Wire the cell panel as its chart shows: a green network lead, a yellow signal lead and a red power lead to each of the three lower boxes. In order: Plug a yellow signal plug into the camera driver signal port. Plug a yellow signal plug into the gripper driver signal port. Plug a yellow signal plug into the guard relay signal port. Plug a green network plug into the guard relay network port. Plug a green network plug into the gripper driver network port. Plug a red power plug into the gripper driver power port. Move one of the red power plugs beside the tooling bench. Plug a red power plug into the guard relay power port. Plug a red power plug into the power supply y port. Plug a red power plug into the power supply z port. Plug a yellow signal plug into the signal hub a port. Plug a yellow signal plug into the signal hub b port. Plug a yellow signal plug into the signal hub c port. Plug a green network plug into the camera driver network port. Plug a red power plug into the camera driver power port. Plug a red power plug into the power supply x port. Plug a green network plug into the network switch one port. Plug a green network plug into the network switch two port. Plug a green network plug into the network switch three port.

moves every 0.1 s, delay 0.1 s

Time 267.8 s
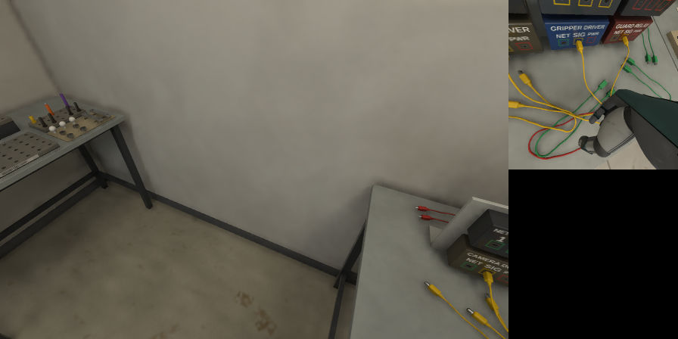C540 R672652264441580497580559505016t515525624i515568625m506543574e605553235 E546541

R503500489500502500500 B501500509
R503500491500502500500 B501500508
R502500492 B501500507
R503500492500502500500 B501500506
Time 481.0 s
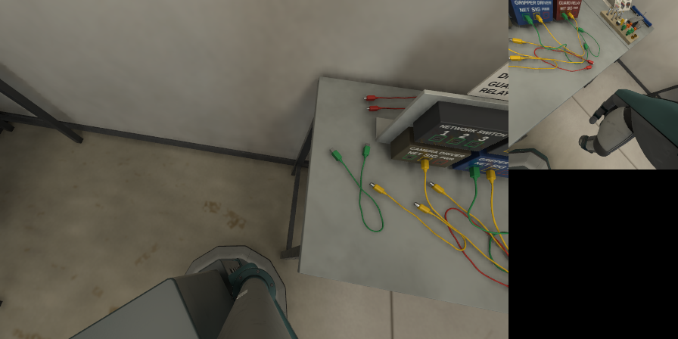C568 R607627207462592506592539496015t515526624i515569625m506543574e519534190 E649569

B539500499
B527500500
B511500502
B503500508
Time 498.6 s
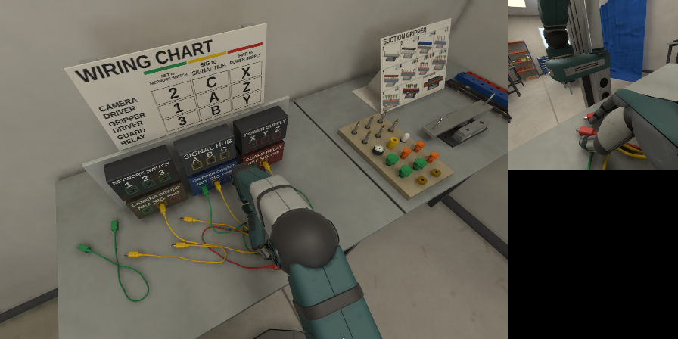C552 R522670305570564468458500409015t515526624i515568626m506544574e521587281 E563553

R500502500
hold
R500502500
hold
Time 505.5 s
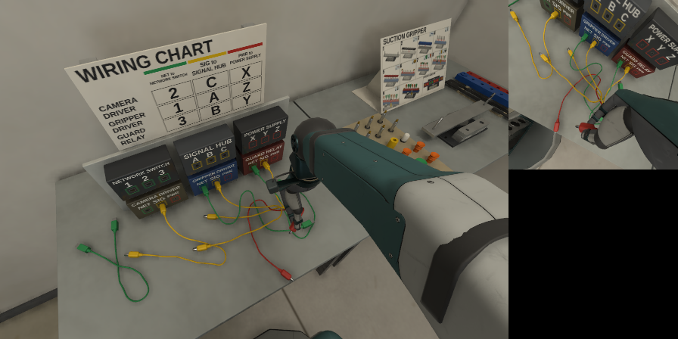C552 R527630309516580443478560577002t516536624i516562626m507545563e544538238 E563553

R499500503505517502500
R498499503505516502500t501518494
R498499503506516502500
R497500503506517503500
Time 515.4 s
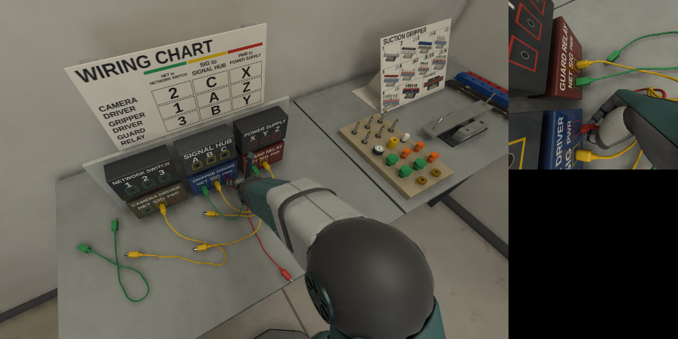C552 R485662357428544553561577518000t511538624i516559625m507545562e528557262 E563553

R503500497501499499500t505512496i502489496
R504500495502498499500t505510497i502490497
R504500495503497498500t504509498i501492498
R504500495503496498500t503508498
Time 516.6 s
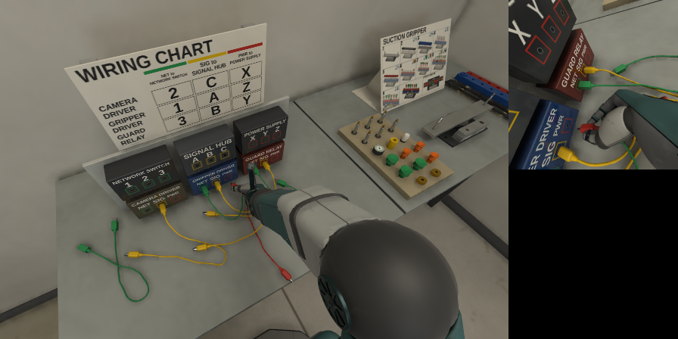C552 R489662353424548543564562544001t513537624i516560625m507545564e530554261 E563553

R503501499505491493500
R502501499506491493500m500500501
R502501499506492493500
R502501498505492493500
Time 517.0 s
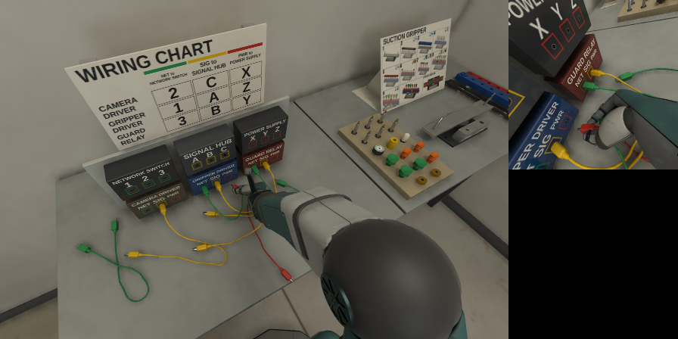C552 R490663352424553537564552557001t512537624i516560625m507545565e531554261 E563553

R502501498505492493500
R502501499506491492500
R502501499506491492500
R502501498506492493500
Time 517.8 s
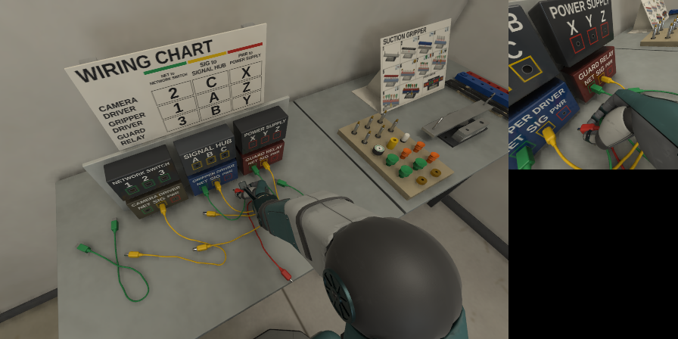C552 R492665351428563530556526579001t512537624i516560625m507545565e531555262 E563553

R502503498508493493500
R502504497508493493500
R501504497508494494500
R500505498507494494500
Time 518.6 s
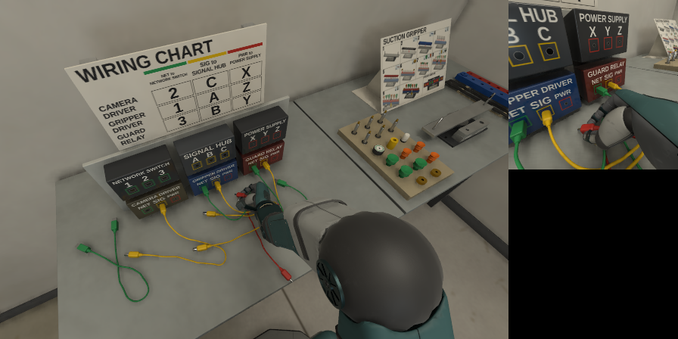C552 R493668349435569531544501590001t512537624i516560625m507545565e531558264 E563553

hold
hold
R499499499
hold
R499499502500499498500
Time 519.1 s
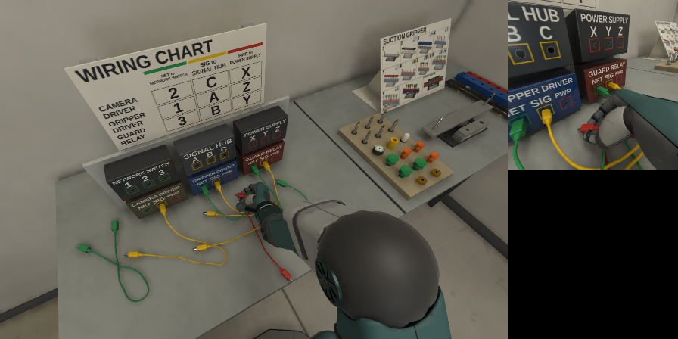C552 R493669349435569531543500590001t512537624i516560625m507545565e531558265 E563553

R498500504499497496500
R497500505498497495500
R496500505498497495500
R496500506498496495500
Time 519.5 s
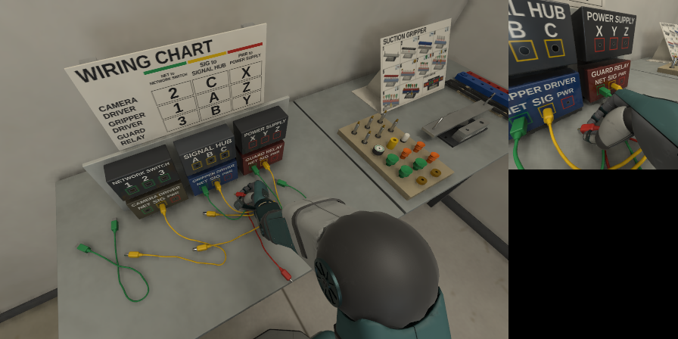C552 R492669350437572528541500591001t512537624i516560625m507545565e530558265 E563553

R497502505498496495500
R498502504498498496500
R500502501499499498500
R500502500
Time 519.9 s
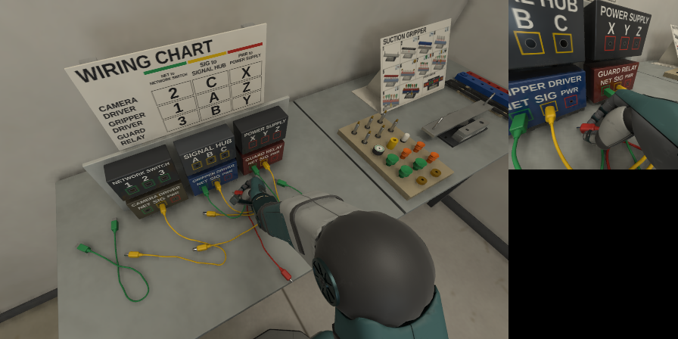C552 R491670352441577523537500593000t512537624i516560625m507545565e530559265 E563553

R500502500i500493498
R500502500t500508498i501492497
R500502500t500509498i501490497m500500499
R500503501t500510497i502489497
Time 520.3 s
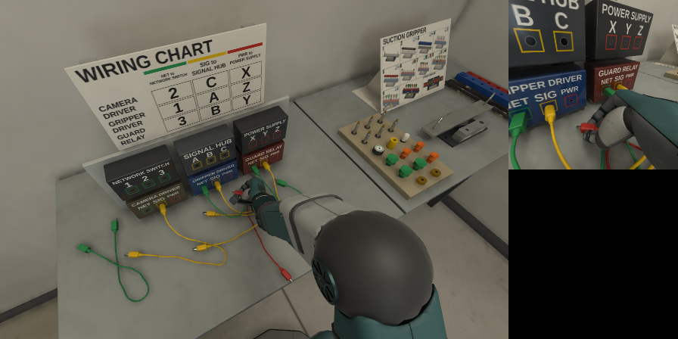C552 R491670352441578523536500593000t512537624i516560625m507545565e530559265 E563553

R500500500t500511496i502488496m500500498
hold
hold
hold
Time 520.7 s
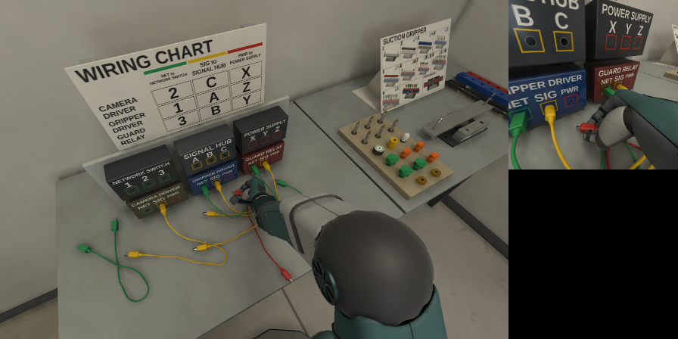C552 R491670352441578523536500593000t512537624i516559625m507545563e530559265 E563553

hold
hold
Rt500513496i501488496
Rt500511497i501490497
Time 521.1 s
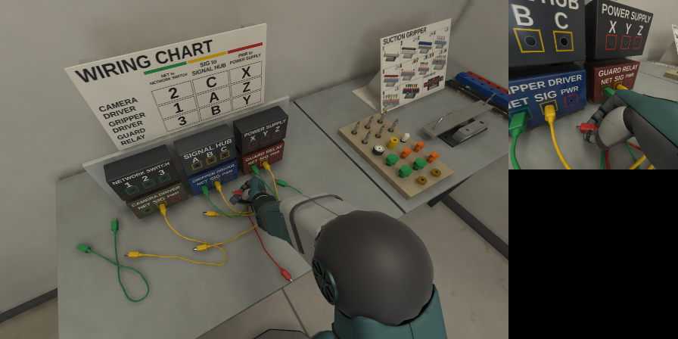C552 R491670352441578523536500593000t512537624i516559625m507545563e530559265 E563553

Rt500509497i501492497m500501500
Rt500510497i502490497
Rt500507498i501493498
R500500500t500502500i500498500m500499500
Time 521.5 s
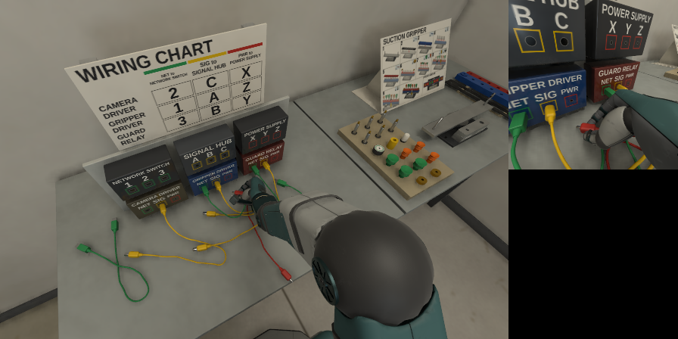C552 R491670352441578523536500593000t512537624i516560625m507545563e530559265 E563553

Rt500498500i499501500
Rt500496500i500503500
R500500500t500492500i500506500m500500501
Rt502489500i500509500m500500504
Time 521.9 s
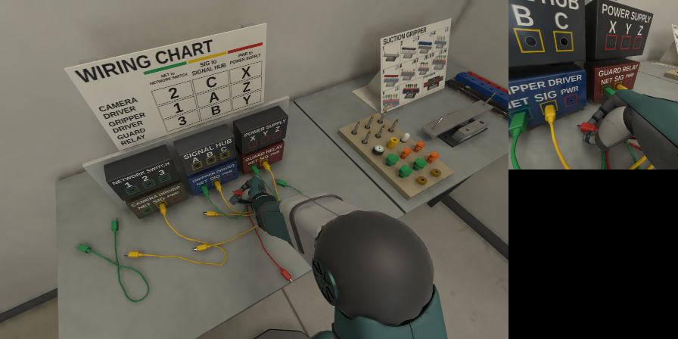C552 R491670352441578523536500593004t512534624i516562626m507544563e530559265 E563553

Rt503490500i500506500m500499504
Rt503494500i500501500m499498508
Rt501500500m499499507
Rm500500506
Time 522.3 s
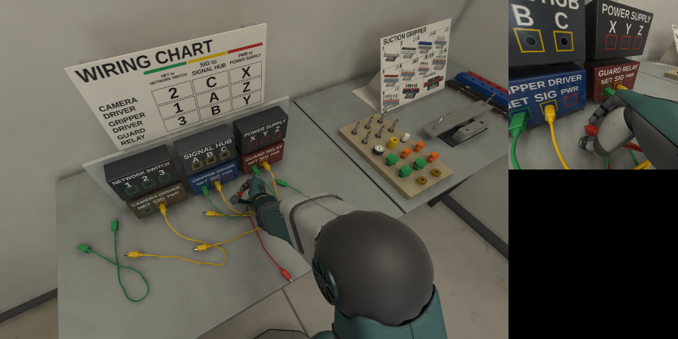C552 R491670352441578523536500593017t515524624i516569626m506543570e530559265 E563553

Rt500502500m500500502
Rm500501502
hold
hold
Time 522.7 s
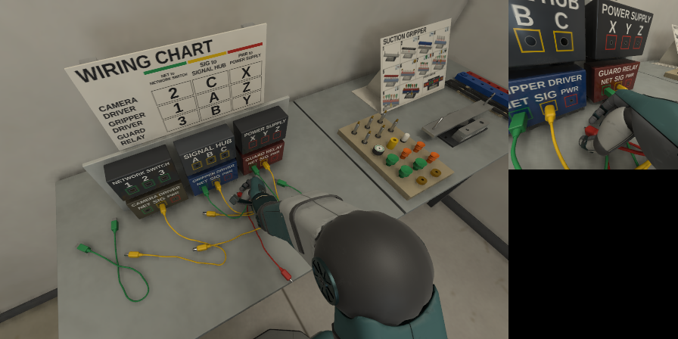C552 R491670352441578523536500593015t515526624i516568626m506543574e530559265 E563553

hold
R499494500t500499500i499500500
R499488500
R499480500
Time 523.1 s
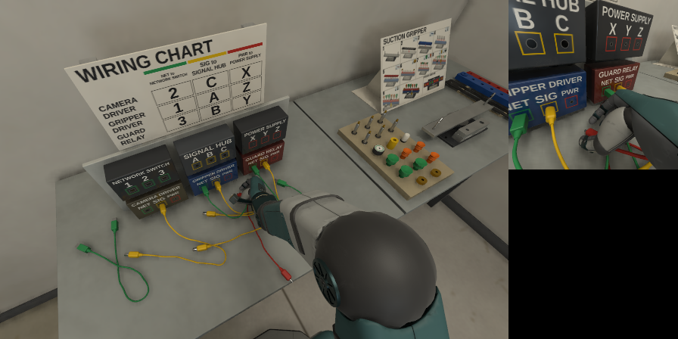C552 R491668352441578523536500593015t515526624i515568626m506544574e530558265 E563553

R500475500
R508472500499501499500
R519471500498503499500
R527474499497504499500
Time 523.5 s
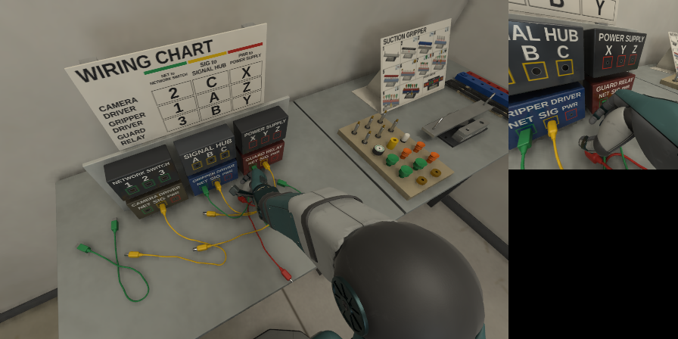C552 R493658353442578523537500593016t515525624i515568626m506544574e532553260 E563553

R531479498496505498500
R535482499495506498500
R538483500495506498500
R538484499496506498500
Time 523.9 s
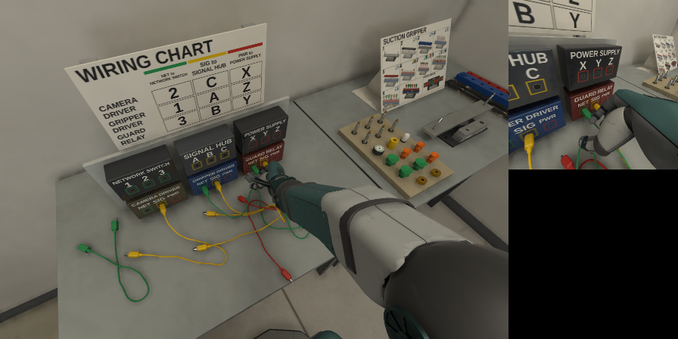C552 R507649352445581523545505589016t515525624i515568626m506544574e539546253 E563553

R537484499496506498500
R537485499495505497500
R538485499495504496500
R539486499495504496500
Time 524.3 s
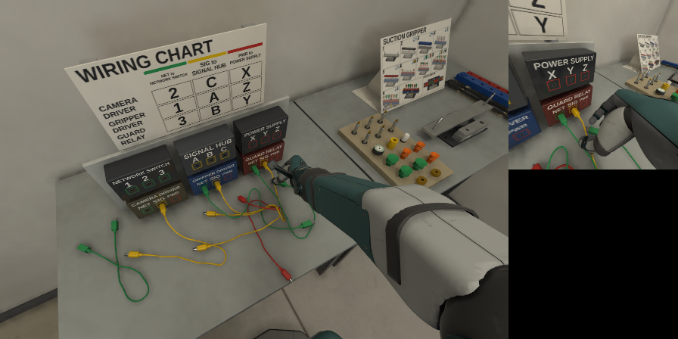C552 R522643352450584522551509585016t515525624i515568626m506544574e544542247 E563553

R539487500495503496500
R539486501494502495500
R538487501494501495500
R535490501495501495500
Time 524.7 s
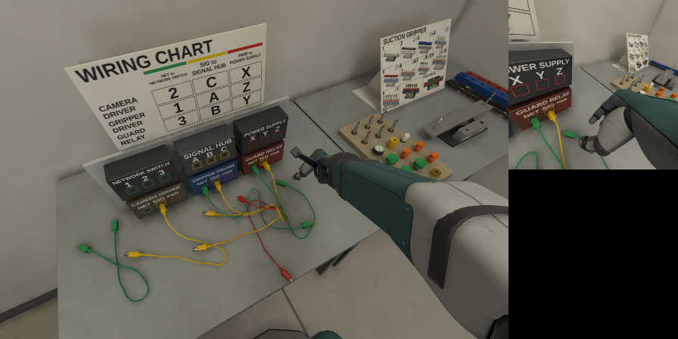C552 R538638352456588517555512582016t515525624i515568626m506544574e549540244 E563553

R531493500495501496500
R524495500496500497500
R518497500497500498500
R510499500
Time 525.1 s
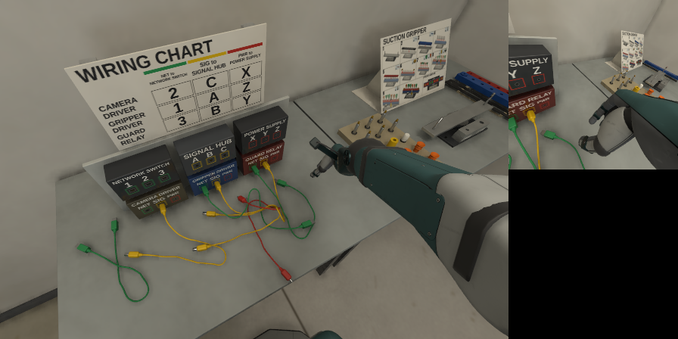C552 R549635352461591512557514581016t515525624i515568626m506544574e552540243 E563553

hold
R501500500
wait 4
R501500501
hold
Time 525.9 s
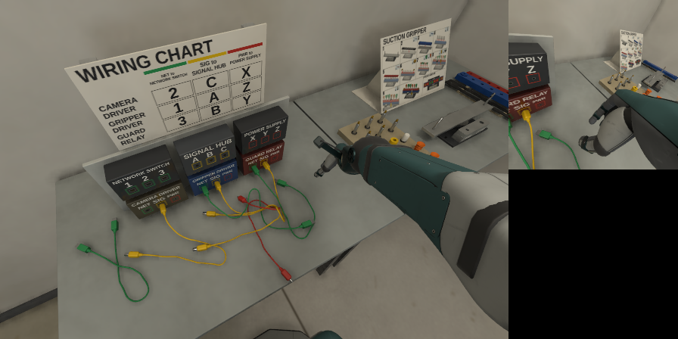C552 R551635352461592511557514581016t515525624i515568626m506544574e552540244 E563553

R501500500500500500500
hold
hold
B498500500
B490500500
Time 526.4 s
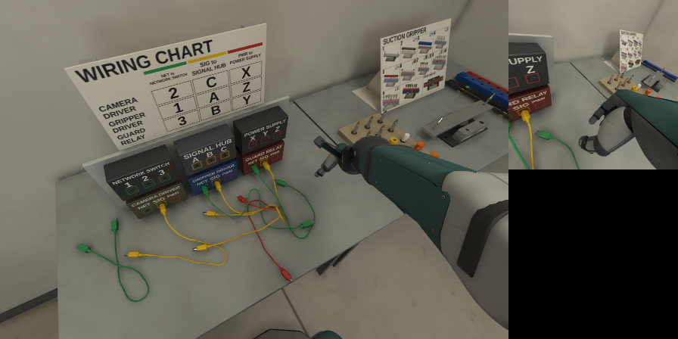C552 R551635352462592511557514581016t515525624i515568626m506544574e552540244 E563553

B479500500
R498499499 B468500500
B458500500
B449500499
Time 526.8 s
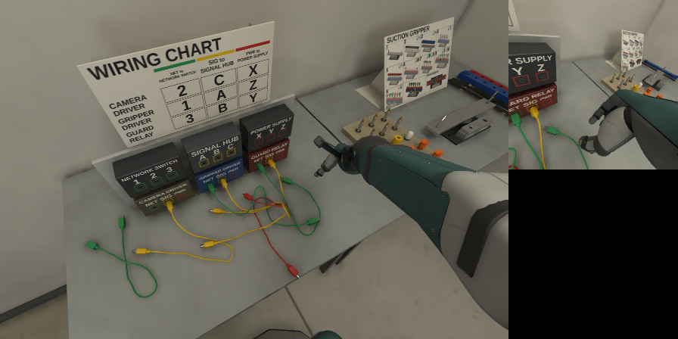C552 R551635352461592511557514581016t515525624i515568626m506544574e552540244 E563553

B442500499
B436500499
B432500500
B430500499
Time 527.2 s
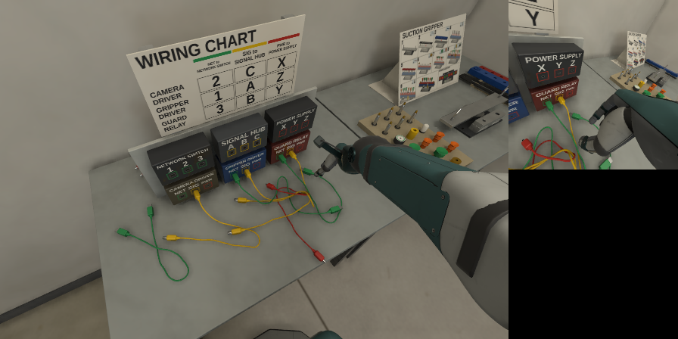C552 R551635352462592511557514581016t515525624i515568626m506544574e552540244 E563553

B431500499
B433500499
B436500499
B442500499
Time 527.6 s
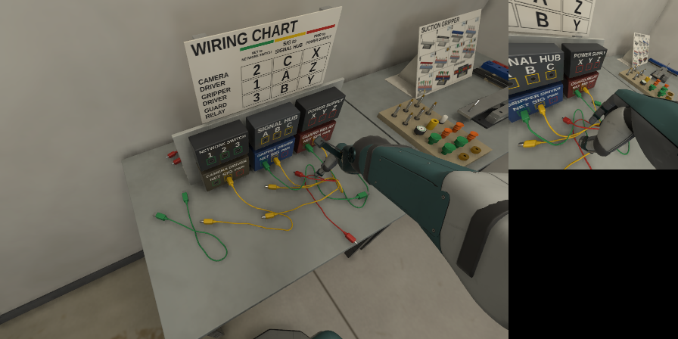C552 R551635352462592511557514581016t515525624i515568626m506544574e552540244 E563553

B449500499
B458500500
B468500500
B479500500
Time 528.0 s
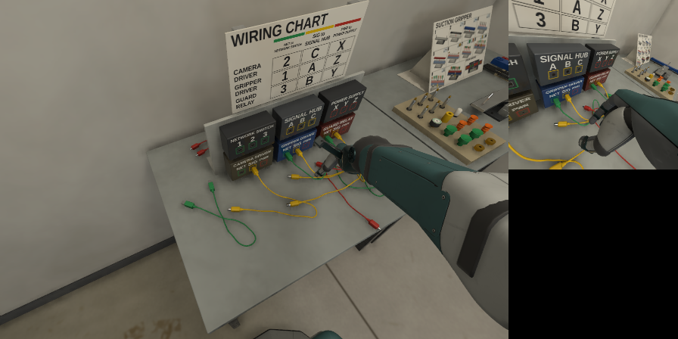C552 R551635352462592511557514581016t515525624i515568626m506544574e553540244 E563553

B490500500
hold
hold
hold
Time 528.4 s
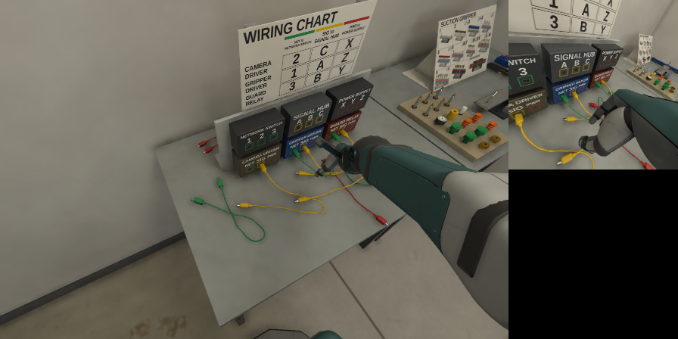C552 R551635352462592511557514581016t515525624i515568626m506544574e553540244 E563553

hold
R503500505500501501500
R507501510499503501500
R510503516499505502500
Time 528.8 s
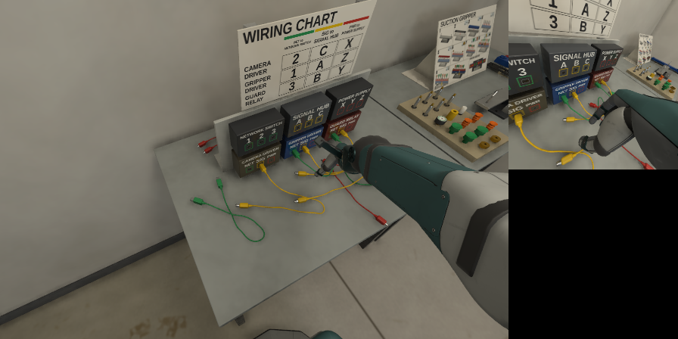C552 R551635353461592511558514581016t515525624i515568626m506544574e553541245 E563553

R513504521498506503500
R517505525498507503500
R520507528498508503500
R520508529498508504500
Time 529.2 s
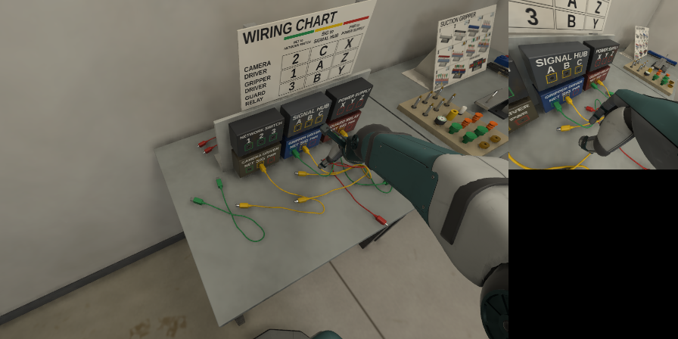C552 R556636361459590512563519575016t515525624i515568626m506544574e555545252 E563553

R520509529498508504500
R519512529499508503500
R518516529499507503500
R516520527499506503500
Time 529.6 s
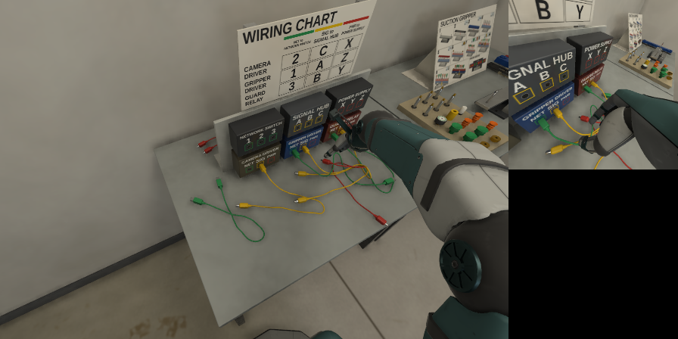C552 R564640373456589514570525567016t515525624i515568626m506544574e558554263 E563553

R514524524500505502500
R511529519500504501500
R507532515
R504531510
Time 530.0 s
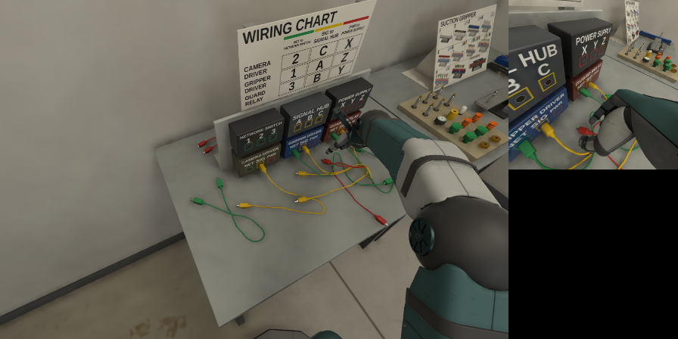C552 R569650384454587516574528561016t515525624i515568626m506544574e561566274 E563553

R502527506
R501520503
R501514502
R500508501
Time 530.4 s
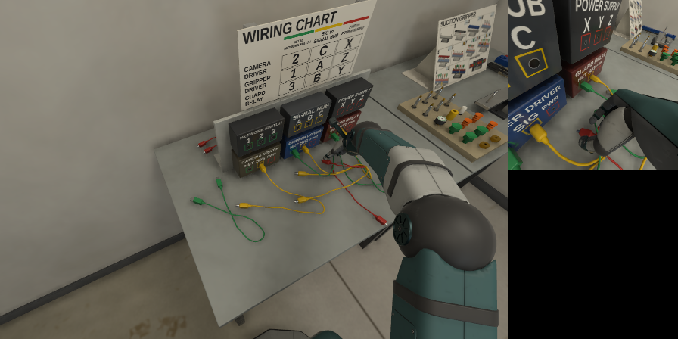C552 R570662387454587516574528561016t515525624i515568626m506544574e562573278 E563553

hold
hold
hold
R500499500500500500500
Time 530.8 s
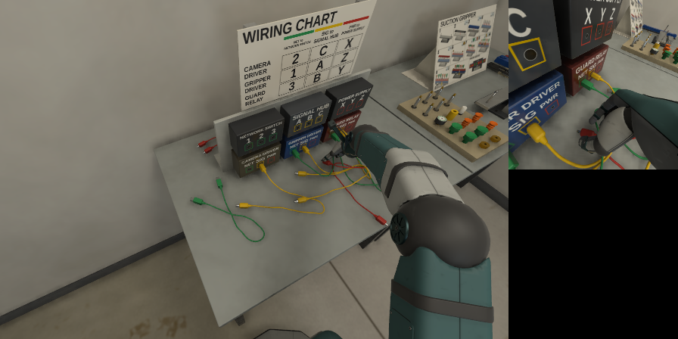C552 R570664387454587516574528561016t515525624i515568626m506544574e562574279 E563553

hold
R501499499
R501499499499501501500
R501500499498502501500
R500500500498503502500
R500501500497503502500
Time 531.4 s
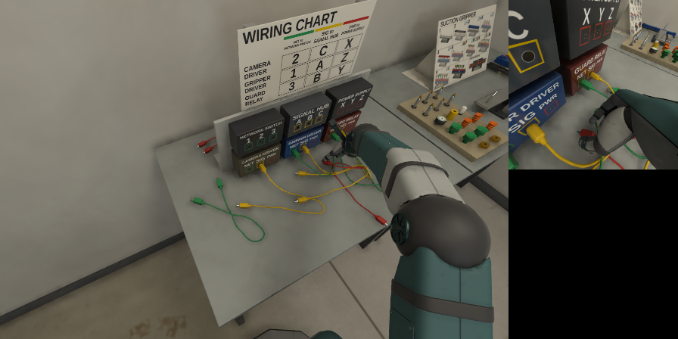C552 R570663387453587516575529559016t515525624i515568626m506544574e562575279 E563553

R500501500497503502500
R500502499496503502500
R500501500496503502500
R500501500496503502500
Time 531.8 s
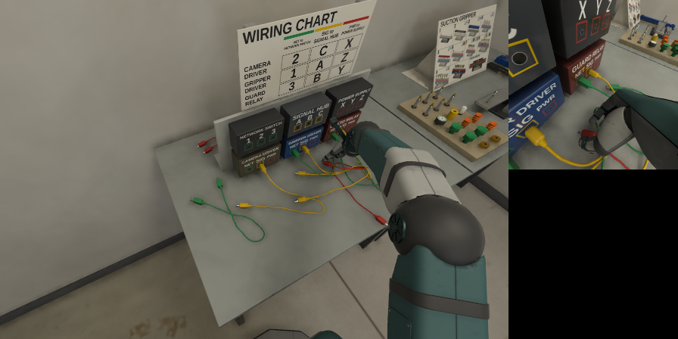C552 R570664387451586514576534555016t515525624i515568626m506544574e562576280 E563553

R501501499497504502500
R501501499497504502500
R501501499497504502500
R500501499496503502500
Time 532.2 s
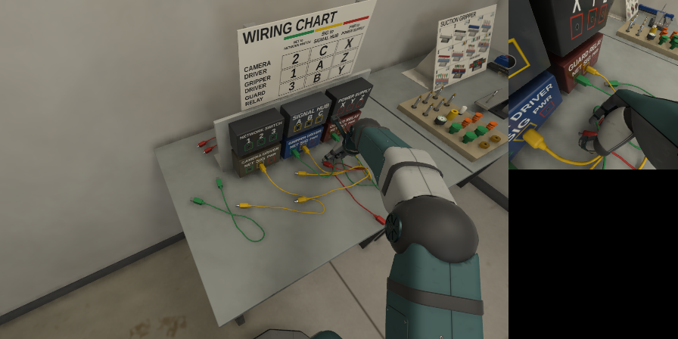C552 R570664387449585512578539549016t515525624i515568626m506544574e562579281 E563553

R500500500496503502500
R500501500496503502500
R500501500496503502500
R501501500497504502500
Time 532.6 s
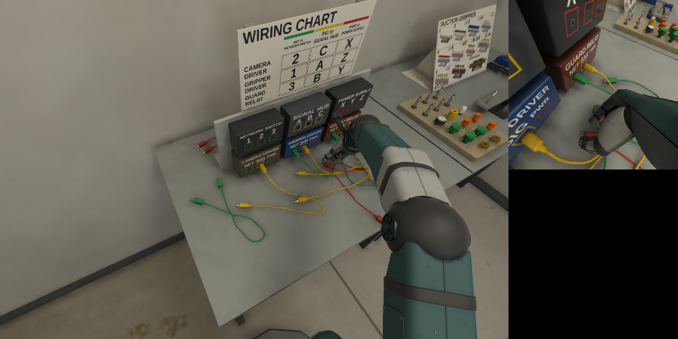C552 R570665387447585510579544543016t515525624i515568626m506544574e563582283 E563553

R501501499497504502500
R501501499496503502500
R501501499496503501500
R500502499498503501500
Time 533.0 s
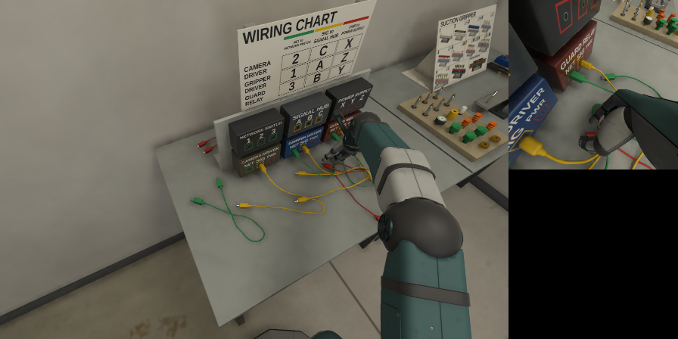C552 R571665386446584508580548536016t515525624i515568626m506544574e563585284 E563553

R499503499499502501500
R500504500
R501505500
R501504500
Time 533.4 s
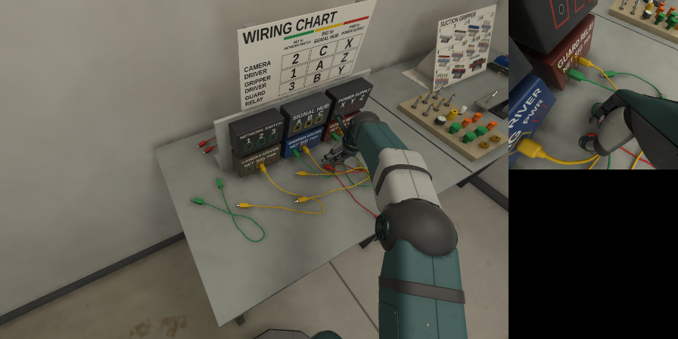C552 R571666386445583508580550533016t515525624i515568626m506544574e563586285 E563553

R501504499
R500503499
R500503499
hold
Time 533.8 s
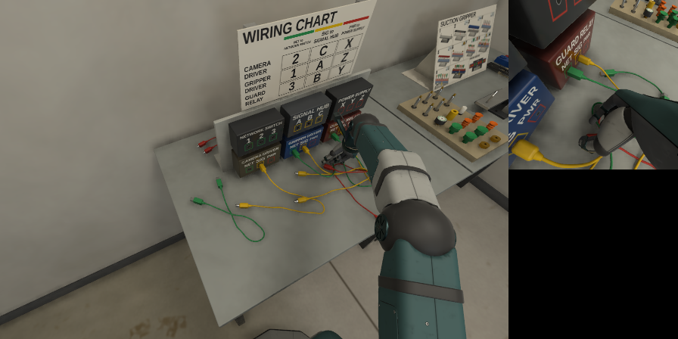C552 R571668386445583508580550533016t515525624i515568626m506544574e563587285 E563553

hold
R500500500i500502500
hold
hold
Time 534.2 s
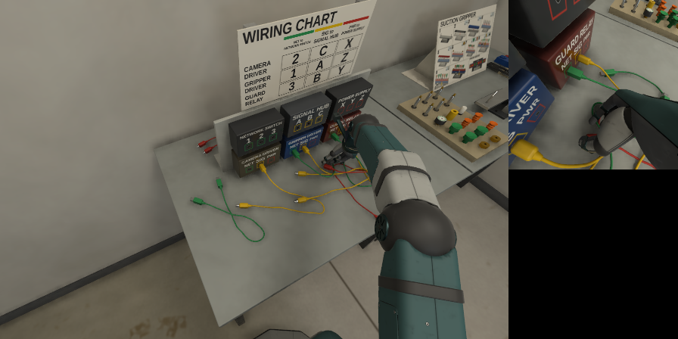C552 R571668386445583508580550533015t515525624i515567625m506544574e563587285 E563553

Ri500502500
hold
Ri500503500
hold
